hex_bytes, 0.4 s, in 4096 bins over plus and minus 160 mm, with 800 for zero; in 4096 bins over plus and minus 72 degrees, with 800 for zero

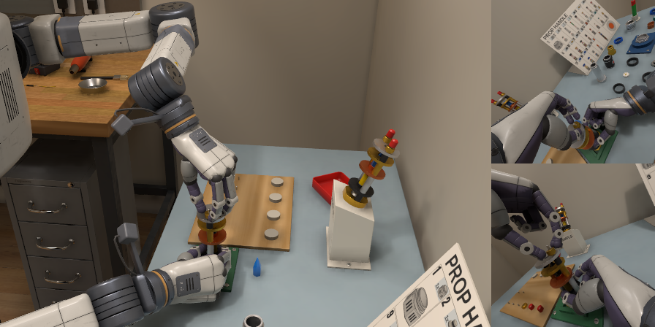R -57 611 744, 15 36 92, 99 -12 -12, 7, tips 22 31 124, 17 63 125, 6 43 72, -10 40 64, -21 39 58. L -60 508 732, 2 100 -1, -82 2 57, 15, tips 14 -32 124, 24 -62 125, 6 -62 125, -10 -42 60, -22 -40 54. Base. Camera 1475, 0 50 87, 100 -1 0

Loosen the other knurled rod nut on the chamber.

800800800800800800E9D8008008008008008008008008008008008008008008007F38007FF804811C24D5D8008008007F47F980080080080080181483480881B81E800800800
